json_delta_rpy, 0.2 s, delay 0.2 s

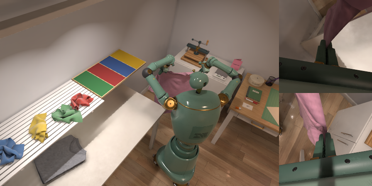R 514 -200 1079, 38 19 -91, 92 -3 38, 3. L 516 224 1081, 19 28 -94, -98 2 -19, 2. Base. Camera -940 753 2302, 69 -16 -70, -16 -98 8

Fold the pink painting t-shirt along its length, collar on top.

{"right": {"position": {"x": -3.4, "y": 8.0, "z": -13.6}, "rotation": {"roll": 0.1, "pitch": 0.0, "yaw": -1.4}, "grip": 0.04}, "left": {"position": {"x": 6.4, "y": 5.0, "z": -13.5}, "rotation": {"roll": 0.4, "pitch": -1.0, "yaw": -1.4}, "grip": 0.00}}
